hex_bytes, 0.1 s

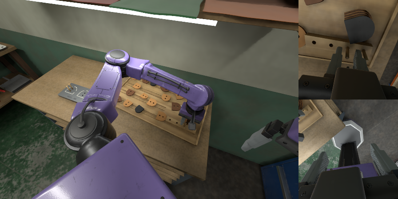R 254 270 51, 0 100 0, 64 0 -77, 94. L 182 536 284, 0 100 0, 88 0 -47, 28. Base. Head 50 51. Camera 597, 0 78 63, 100 0 0

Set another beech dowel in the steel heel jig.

800800800800800800000800800800800800800B50800800800800800
